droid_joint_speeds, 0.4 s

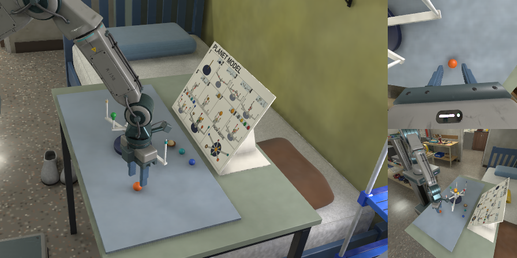R joints 27 48 4 100 -5 32 -43, 538 -215 57, 0 0 -100, 39 -92 0, 45. Torso joints 583. Base. Camera 327 -1138 865, 31 77 -56, 95 -31 9

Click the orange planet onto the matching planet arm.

[0.00, 0.06, 0.00, -0.01, 0.00, -0.04, 0.00, 0.59, 0.000, 0.000, 0.000, 0.000]
